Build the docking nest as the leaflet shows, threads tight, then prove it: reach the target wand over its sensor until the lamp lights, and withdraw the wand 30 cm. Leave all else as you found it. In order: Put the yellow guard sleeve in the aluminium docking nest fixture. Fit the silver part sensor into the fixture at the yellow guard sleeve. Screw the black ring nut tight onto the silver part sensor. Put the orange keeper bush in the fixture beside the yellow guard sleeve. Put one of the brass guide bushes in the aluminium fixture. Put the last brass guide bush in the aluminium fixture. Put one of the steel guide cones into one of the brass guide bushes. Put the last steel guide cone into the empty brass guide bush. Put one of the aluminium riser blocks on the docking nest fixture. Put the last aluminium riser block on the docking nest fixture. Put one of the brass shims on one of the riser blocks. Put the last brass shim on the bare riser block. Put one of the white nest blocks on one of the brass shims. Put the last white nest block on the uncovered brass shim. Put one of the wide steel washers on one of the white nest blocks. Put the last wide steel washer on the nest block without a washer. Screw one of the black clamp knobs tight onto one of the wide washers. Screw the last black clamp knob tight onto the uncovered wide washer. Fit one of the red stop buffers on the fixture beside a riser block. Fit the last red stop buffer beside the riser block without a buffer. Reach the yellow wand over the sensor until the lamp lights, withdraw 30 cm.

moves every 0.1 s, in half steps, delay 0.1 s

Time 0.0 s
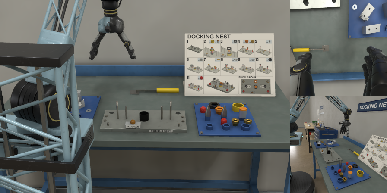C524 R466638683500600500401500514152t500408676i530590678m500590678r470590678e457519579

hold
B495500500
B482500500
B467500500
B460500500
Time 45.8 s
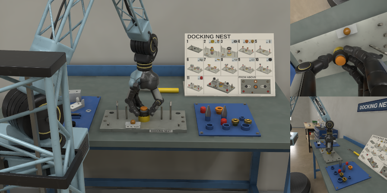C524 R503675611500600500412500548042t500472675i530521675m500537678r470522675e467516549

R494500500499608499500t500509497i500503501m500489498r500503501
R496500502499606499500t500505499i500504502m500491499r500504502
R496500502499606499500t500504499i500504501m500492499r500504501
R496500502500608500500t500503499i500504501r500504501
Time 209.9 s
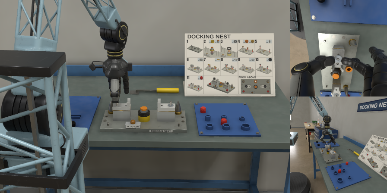C524 R475664615500600500504500600016t500478658i530595676m500517660r470594676e437508549

R500500500
R499504499
R500508500
R500510500500502500500
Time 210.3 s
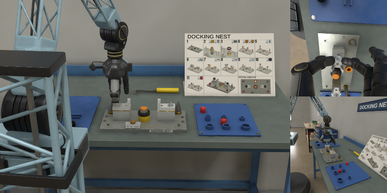C524 R475665615500600500504500600016t500478658i530595676m500517660r470594676e437508549

R500510500
R500512500
R500512500
R500510500
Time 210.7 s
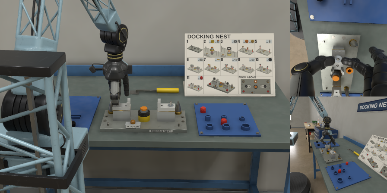C524 R475667615500600500505500600016t500478658i530595676m500517660r470594676e437509551

R500510500
R500512500
R500512500
R500510500
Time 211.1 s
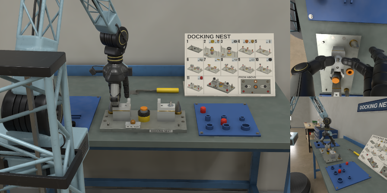C524 R474669615500600500505500600016t500478658i530595676m500517660r470594676e438510552

R501506499
R501504499
hold
hold
R500500500
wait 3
Rt500505497m500492496
Rt500501500m500499500
Rt500499500m500501500
hold
Rt500498500m500502500
Rt500497500i500510495m500504500r500510495
Ri500513493m500504500r500513494
